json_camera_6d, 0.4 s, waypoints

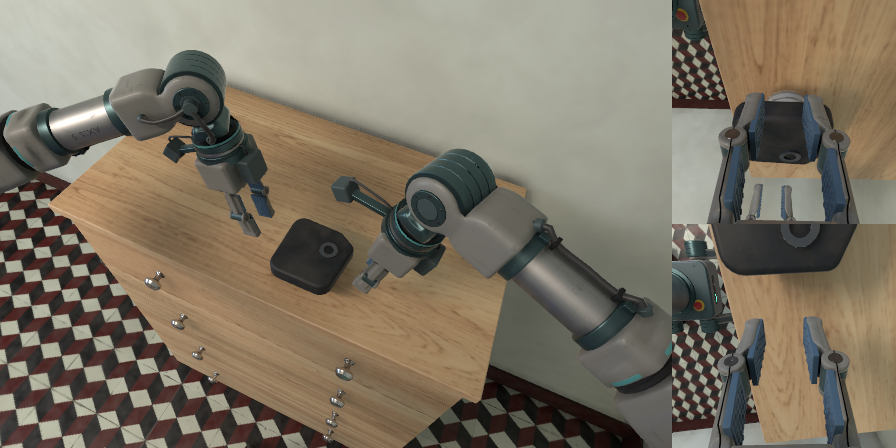R 50 68 589, -28 46 84, 51 -67 54, 30. L -120 -10 634, 20 67 72, 42 -72 56, 30. Base. Camera 614, 6 -59 -80
{"right": {"position": [0.050, 0.068, 0.589], "rotation": [-0.811, -0.583, 0.046, 0.513, -0.670, 0.536], "gripper": 0.030}, "left": {"position": [-0.120, -0.010, 0.634], "rotation": [-0.888, -0.190, 0.419, 0.416, -0.718, 0.557], "gripper": 0.030}, "base": [0.000, 0.000, 0.000]}

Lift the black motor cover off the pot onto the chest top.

{"right": {"position": [0.049, 0.069, 0.590], "rotation": [-0.811, -0.584, 0.047, 0.513, -0.670, 0.536], "gripper": 0.030}, "left": {"position": [-0.119, -0.008, 0.635], "rotation": [-0.888, -0.190, 0.419, 0.417, -0.718, 0.557], "gripper": 0.030}, "base": [0.000, 0.000, 0.000]}
